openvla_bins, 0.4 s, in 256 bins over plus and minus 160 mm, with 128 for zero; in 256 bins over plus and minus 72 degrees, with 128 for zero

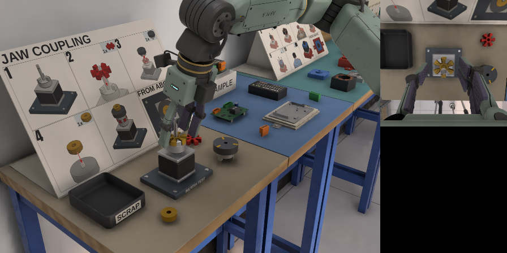R -25 11 785, -21 77 60, 64 -35 68, 62. Camera 1322, -1 -89 -45

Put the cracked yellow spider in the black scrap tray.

128 128 128 128 128 128 63
